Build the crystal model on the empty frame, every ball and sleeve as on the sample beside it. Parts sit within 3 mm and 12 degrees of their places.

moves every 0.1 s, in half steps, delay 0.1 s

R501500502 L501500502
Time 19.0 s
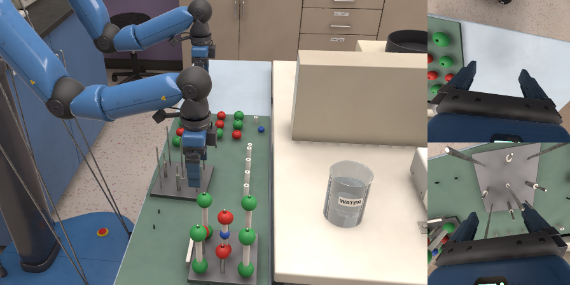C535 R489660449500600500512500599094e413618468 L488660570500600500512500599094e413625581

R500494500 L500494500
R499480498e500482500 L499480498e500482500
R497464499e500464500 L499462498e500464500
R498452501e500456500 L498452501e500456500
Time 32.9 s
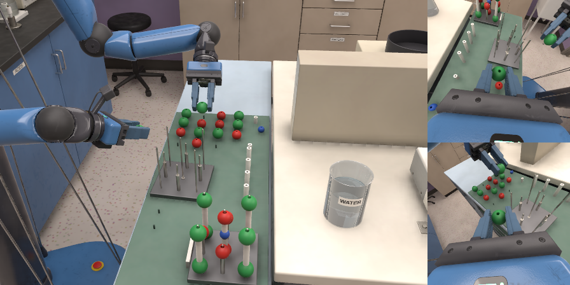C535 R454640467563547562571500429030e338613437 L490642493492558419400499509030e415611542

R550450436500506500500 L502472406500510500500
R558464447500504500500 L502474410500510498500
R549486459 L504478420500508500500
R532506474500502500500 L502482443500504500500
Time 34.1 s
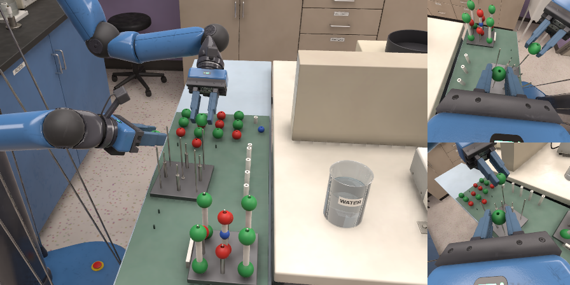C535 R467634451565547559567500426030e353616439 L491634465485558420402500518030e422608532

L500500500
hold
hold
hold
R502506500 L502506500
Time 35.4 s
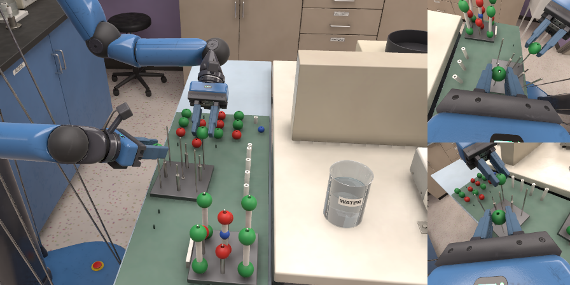C535 R467645451565547559567500426030e352616439 L491645465485557420402500518030e423607532

R500568500 L502564502
R500562500 L500558500
R500552500500500500500 L500552500
R500542500 L500542500
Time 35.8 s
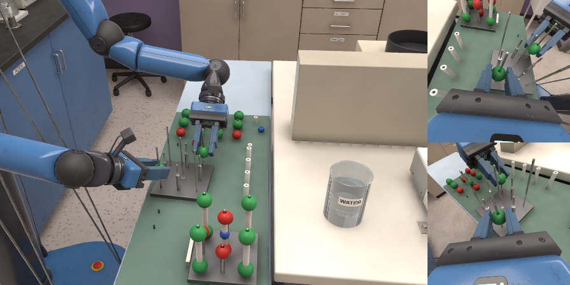C535 R467660451565547559567500426030e354616438 L491660465485557419402500518030e425606531

R500532500500500500515 L502530500500500500515
R500518500500500500511 L502518500500500500511
R500510498 L502510500
hold
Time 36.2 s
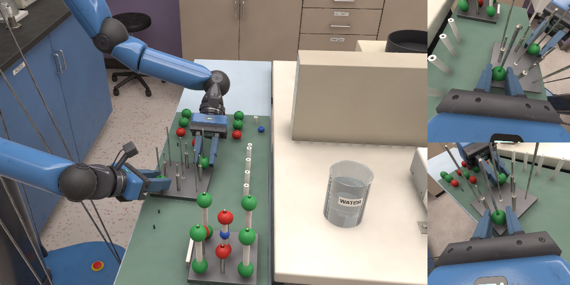C535 R467667451565547560567500426039e356616438 L491667465485557419402500518030e428605530

hold
L500500500
hold
hold
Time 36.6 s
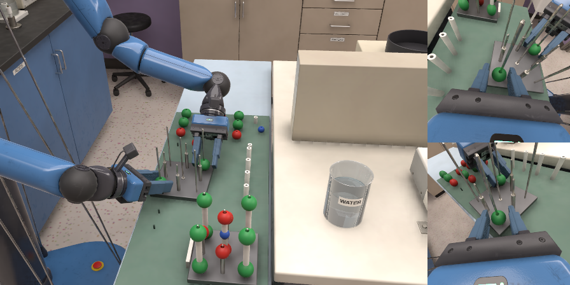C535 R468668450565547559567500426042e356616438 L492668465485557419402500518041e428604530

hold
hold
hold
L498500500
hold
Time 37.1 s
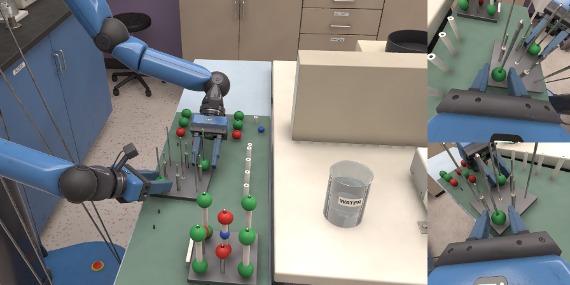C535 R467667450565547559567500426042e356616438 L492668465485557419402500518041e428604530

hold
L500498500
hold
R498498500 L500498502
R498484500 L504496511
R500466500 L509492525
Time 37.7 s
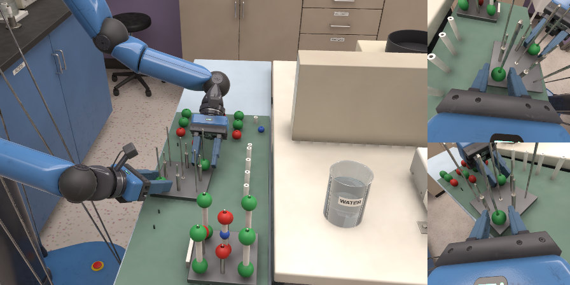C535 R467667451565547559567500426042e356616438 L492667466485557420402500518041e428605530

R500438502 L520486543502496500500
R501412504500500500496 L529484558508490499482
R501400508 L533486561514484498500
R500396512500498500500 L535492559516480499500
